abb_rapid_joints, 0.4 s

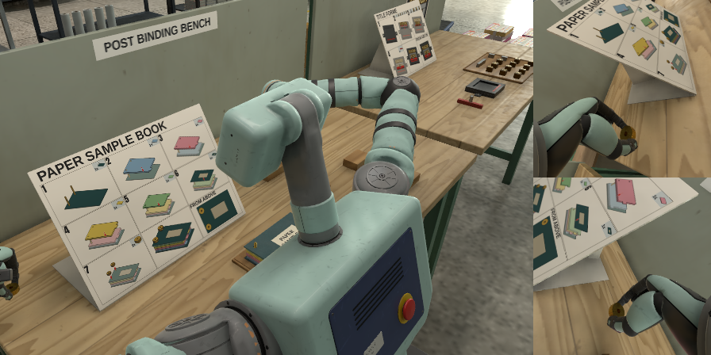R joints 115 97 -92 110 115 -55 23, 574 -295 97, -1 0 -100, 87 50 -1, 10, tips 13 24 104, 13 55 105, 6 38 52. L joints 71 96 -42 105 128 -68 4, 560 321 96, 0 0 -100, -73 69 0, 10, tips 13 -23 104, 13 -54 105, 5 -38 52. Torso joints 104. Base. Camera -156 444 711, 55 -63 -55, -75 -66 1
T_ROB_R: MoveAbsJ [114.5,96.8,-92.4,110.4,114.6,-54.6,23.1], vmax, fine, tool0;
T_ROB_R: g_MoveTo 9.9;
T_ROB_R: Set_thumb [12.6,24.2,104.2];
T_ROB_R: Set_index [12.8,55.4,104.8];
T_ROB_R: Set_middle [5.5,38.0,52.5];
T_ROB_L: MoveAbsJ [70.9,95.7,-42.5,105.1,127.6,-67.7,3.7], vmax, fine, tool0;
T_ROB_L: g_MoveTo 10.2;
T_ROB_L: Set_thumb [13.2,-23.3,104.0];
T_ROB_L: Set_index [12.6,-54.2,105.3];
T_ROB_L: Set_middle [5.5,-37.9,52.4];
Set_torso [104.0];
Set_base [0.0,0.0,0.0];

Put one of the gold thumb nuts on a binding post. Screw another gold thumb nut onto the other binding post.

T_ROB_R: MoveAbsJ [114.6,97.3,-92.3,111.0,114.6,-54.6,23.2], vmax, fine, tool0;
T_ROB_R: g_MoveTo 0.0;
T_ROB_R: Set_thumb [13.8,34.4,101.5];
T_ROB_R: Set_index [14.1,46.2,102.3];
T_ROB_R: Set_middle [5.5,38.0,52.4];
T_ROB_L: MoveAbsJ [70.8,96.3,-42.3,105.7,127.7,-67.4,3.8], vmax, fine, tool0;
T_ROB_L: g_MoveTo 0.0;
T_ROB_L: Set_thumb [13.9,-33.5,101.3];
T_ROB_L: Set_index [14.2,-43.3,102.3];
T_ROB_L: Set_middle [5.5,-37.9,52.3];
Set_base [-60.6,-28.0,0.1];
